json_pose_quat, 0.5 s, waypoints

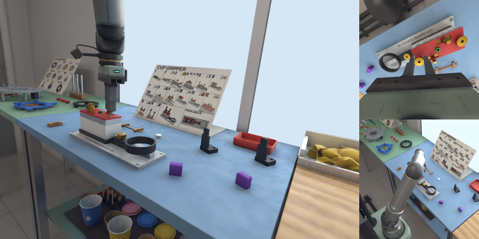R 463 222 122, -1 0 -100, 33 95 0, 24. Base. Camera 114 -286 246, 79 56 -25, 59 -80 8
{"arm": {"position": [0.463, 0.222, 0.122], "rotation": [0.003, -0.165, -0.986, 0.000], "gripper": 0.024}, "base": [0.000, 0.000, 0.000]}

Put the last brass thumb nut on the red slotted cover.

{"arm": {"position": [0.462, 0.222, 0.114], "gripper": 0.000}}
